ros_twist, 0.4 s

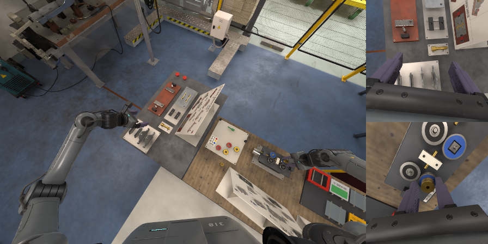R 211 -686 98, 0 0 -100, 99 14 0, 34. L 524 229 249, 37 -41 -84, -77 -64 -3, 94. Camera 216 -4 931, 36 -3 -93, -8 -100 0

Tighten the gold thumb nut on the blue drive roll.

right_twist: {linear: {x: 0.003, y: 0.002, z: 0.002}, angular: {x: 0.00, y: 0.00, z: 1.01}}
right_gripper: {position: 0.034}
left_twist: {linear: {x: 0.000, y: 0.000, z: 0.000}, angular: {x: 0.00, y: 0.00, z: 0.00}}
left_gripper: {position: 0.094}
